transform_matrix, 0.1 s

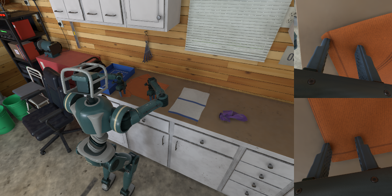R 552 -175 14, 1 1 -100, 99 -11 1, 40. L 499 130 15, 1 -2 -100, 100 -9 1, 43. Base. Camera -501 -713 984, 68 38 -63, 46 -89 -5
right matrix: 0.110 0.994 0.007 0.552 0.994 -0.110 0.007 -0.175 0.008 0.006 -1.000 0.014; gripper: 0.040
left matrix: 0.094 0.996 0.006 0.499 0.995 -0.093 -0.018 0.130 -0.017 0.008 -1.000 0.015; gripper: 0.043
base: 0.000 0.000 0.000

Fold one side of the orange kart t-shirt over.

right matrix: 0.109 0.994 -0.002 0.552 0.994 -0.109 0.004 -0.175 0.004 -0.002 -1.000 0.010; gripper: 0.037
left matrix: 0.086 0.996 0.000 0.499 0.996 -0.086 -0.020 0.131 -0.020 0.001 -1.000 0.011; gripper: 0.039
